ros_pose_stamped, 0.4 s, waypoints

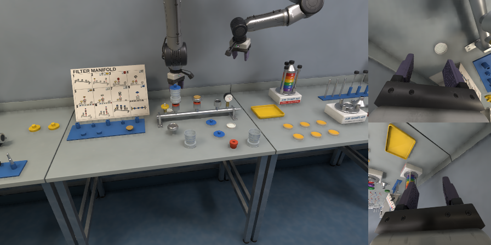R -10 -210 344, 9 -41 -91, 98 21 0, 53. L 272 8 141, 0 0 -100, -10 100 0, 64. Base. Camera -734 921 732, 61 -59 -52, -70 -71 -1
right_pose: {position: {x: -0.0099, y: -0.2096, z: 0.3442}, orientation: {x: 0.614, y: 0.759, z: -0.136, w: 0.168}}
right_gripper: {position: 0.0534}
left_pose: {position: {x: 0.2715, y: 0.0080, z: 0.1411}, orientation: {x: -0.049, y: 0.999, z: 0.001, w: 0.000}}
left_gripper: {position: 0.0645}
base: {forward: 0.0000, left: 0.0000, turn_left: 0.000}

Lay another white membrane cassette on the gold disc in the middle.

right_pose: {position: {x: -0.0099, y: -0.2093, z: 0.3443}, orientation: {x: 0.614, y: 0.759, z: -0.136, w: 0.168}}
left_pose: {position: {x: 0.2971, y: 0.0559, z: 0.0858}, orientation: {x: -0.049, y: 0.999, z: -0.001, w: 0.001}}
